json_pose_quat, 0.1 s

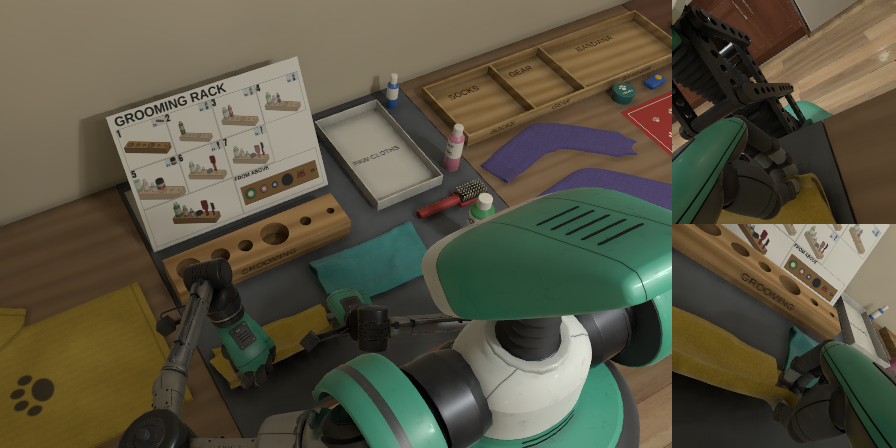R 370 34 58, 9 -2 -100, 97 -25 9, 2, tips 16 44 121, 21 61 125, 4 61 124, -13 57 122, -28 59 109. L 370 232 59, 5 1 -100, 98 19 5, 0, tips 16 -39 124, 22 -54 125, 4 -54 125, -13 -50 122, -28 -51 110. Base. Camera -240 456 1272, 53 -35 -77, -53 -85 3
{"right": {"position": [0.370, 0.034, 0.058], "rotation": [0.034, 0.789, 0.613, 0.027], "gripper": 0.002, "thumb": [0.016, 0.044, 0.121], "index": [0.021, 0.061, 0.125], "middle": [0.004, 0.061, 0.124], "ring": [-0.013, 0.057, 0.122], "little": [-0.028, 0.059, 0.109]}, "left": {"position": [0.370, 0.232, 0.059], "rotation": [0.015, 0.635, 0.772, 0.020], "gripper": 0.000, "thumb": [0.016, -0.039, 0.124], "index": [0.022, -0.054, 0.125], "middle": [0.004, -0.054, 0.125], "ring": [-0.013, -0.050, 0.122], "little": [-0.028, -0.051, 0.110]}, "base": [0.000, 0.000, 0.000]}

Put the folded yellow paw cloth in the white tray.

{"right": {"position": [0.371, 0.034, 0.062], "gripper": 0.000, "thumb": [0.016, 0.051, 0.118], "index": [0.021, 0.052, 0.122], "middle": [0.004, 0.059, 0.124]}, "left": {"position": [0.371, 0.232, 0.062], "thumb": [0.017, -0.053, 0.118], "index": [0.021, -0.046, 0.122], "middle": [0.005, -0.051, 0.123], "ring": [-0.013, -0.049, 0.122], "little": [-0.027, -0.051, 0.110]}}
